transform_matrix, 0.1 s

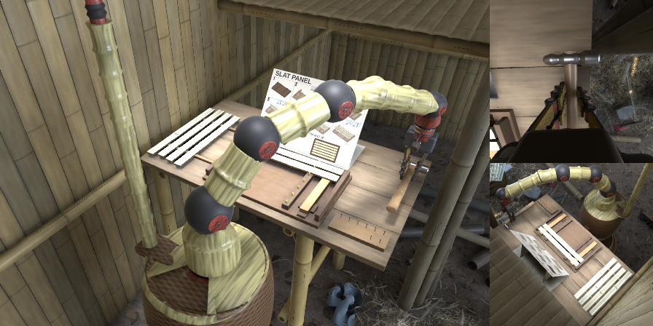R 691 -381 834, -1 2 -100, 0 -100 -2, 22. Base. Camera -522 -485 1713, 66 44 -61, 54 -84 -2
matrix: 1.000 0.003 -0.013 0.691 0.004 -1.000 0.018 -0.381 -0.013 -0.018 -1.000 0.834; gripper: 0.022
base: 0.000 0.000 0.000

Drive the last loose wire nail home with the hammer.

matrix: 1.000 0.007 -0.001 0.692 0.007 -1.000 0.009 -0.382 -0.001 -0.009 -1.000 0.808; gripper: 0.000
